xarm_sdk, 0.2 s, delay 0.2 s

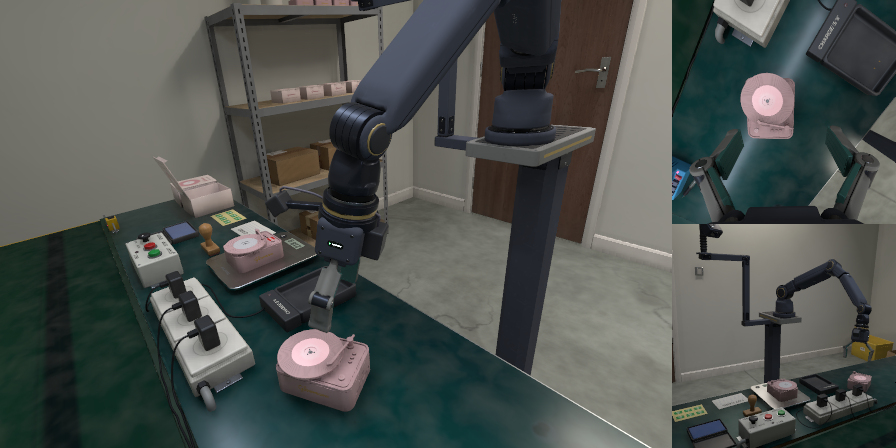R 644 56 118, 11 -18 -98, -84 -54 0, 96. Camera 861 389 407, -52 -75 -41, -80 60 -8
arm.set_servo_cartesian([643.9, 56.0, 118.0, 179.7, -12.5, -57.1])
arm.set_gripper_position(850)

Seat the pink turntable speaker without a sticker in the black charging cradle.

arm.set_servo_cartesian([653.6, 89.4, 99.7, 179.8, -12.7, -60.1])
